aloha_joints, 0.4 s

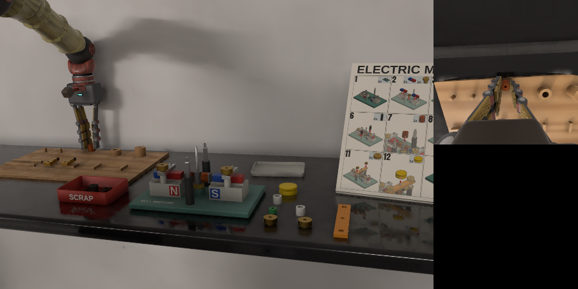R joints 9 76 9 30 0 64 8, 862 -127 36, 0 0 -100, -28 -96 1, 20. Torso joints 397. Camera -516 -565 376, 97 4 -26, 3 -100 -5
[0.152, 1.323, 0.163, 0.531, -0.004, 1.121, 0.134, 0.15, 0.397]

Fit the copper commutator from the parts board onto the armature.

[0.183, 1.127, 0.254, 0.692, -0.004, 1.062, 0.103, 0.11, 0.397]
